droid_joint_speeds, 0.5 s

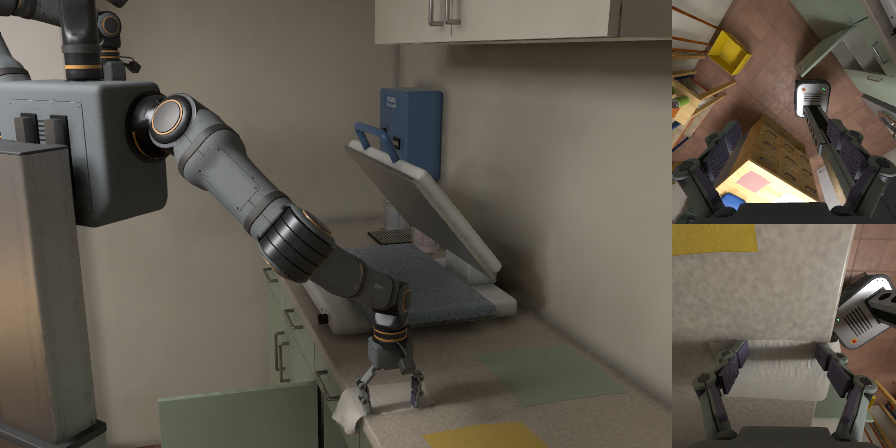R joints -29 58 91 57 -60 -44, 298 -493 8, 1 -1 -100, -71 71 -2, 91. L joints 3 145 111 143 -76 12, 402 337 519, 0 0 -100, 0 -100 0, 106. Torso joints 936. Camera -775 -1001 685, 84 49 -25, 50 -86 -1

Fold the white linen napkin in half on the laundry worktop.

[0.00, 0.00, 0.00, 0.00, 0.00, 0.00, 0.16, 0.00, 0.00, 0.00, 0.00, 0.00, 0.00, 0.00, 0.000]
